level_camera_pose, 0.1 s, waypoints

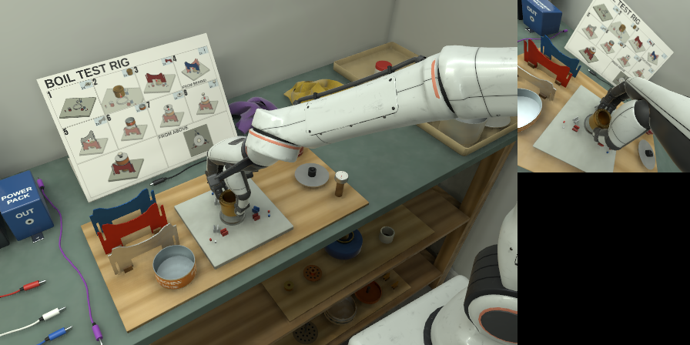R -60 691 653, 1 100 0, -54 0 84, 40, tips 21 36 176, 34 98 178, 9 97 178, -14 61 79, -31 59 72. Base. Camera 1629, 0 68 73, 100 0 0
R485673413501600500446500584040t500500500i500500500m500500500r500500500l500500500 B500500500

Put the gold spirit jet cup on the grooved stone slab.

R485673413500600500447500585026t500509498i499495499m500496498l501499501
